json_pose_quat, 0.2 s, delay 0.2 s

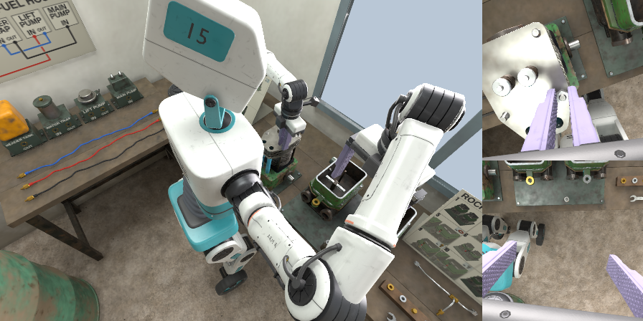R 247 -365 536, 0 0 -100, 0 -100 0, 128. L 333 -8 287, 0 0 -100, -5 -100 0, 16. Base. Camera -118 -462 1036, 29 51 -81, 87 -49 1
{"right": {"position": [0.247, -0.365, 0.536], "rotation": [0.000, 1.000, 0.000, 0.000], "gripper": 0.128}, "left": {"position": [0.333, -0.008, 0.287], "rotation": [0.000, 1.000, -0.024, 0.002], "gripper": 0.016}, "base": [0.000, 0.000, 0.000]}

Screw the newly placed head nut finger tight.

{"left": {"position": [0.332, -0.008, 0.287], "rotation": [0.000, 0.896, -0.444, -0.002], "gripper": 0.000}}
